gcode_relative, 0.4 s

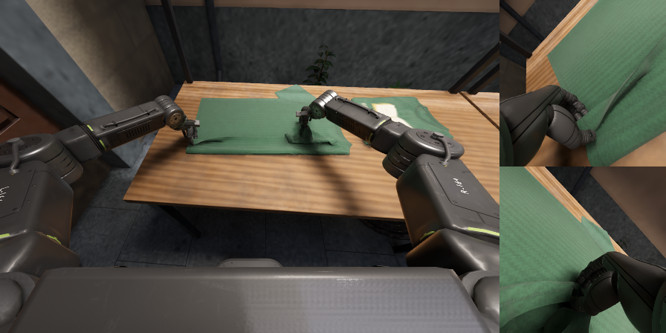R 701 -238 844, 1 0 -100, 100 0 1, 22, tips 13 22 105, 18 56 105, 4 56 105, -10 56 102, -23 57 92. L 604 236 843, -21 1 -98, -98 0 21, 22, tips 12 -22 105, 18 -56 105, 3 -56 105, -10 -57 102, -23 -58 92. Base. Head 0 56. Camera 126 0 1363, 56 0 -83, 0 -100 0

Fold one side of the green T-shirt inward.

T1 G91 G1 X7.1 Y0.7 Z0.6 A-0.1 B-4.9 C0.0 S32.8
T1 M100 (thumb) -0.5 -4.5 0.3
T1 M100 (index) 0.0 3.6 0.0
T1 M100 (middle) 0.1 4.5 0.1
T1 M100 (ring) 0.0 4.4 0.1
T1 M100 (little) -0.1 4.6 0.1
T2 G91 G1 X7.4 Y0.3 Z0.3 A-0.2 B-8.3 C0.1 S33.9
T2 M100 (thumb) 0.0 5.1 0.0
T2 M100 (index) 0.0 -3.5 0.0
T2 M100 (middle) -0.1 -3.7 0.0
T2 M100 (ring) 0.0 -3.5 0.0
T2 M100 (little) 0.0 -4.4 0.1
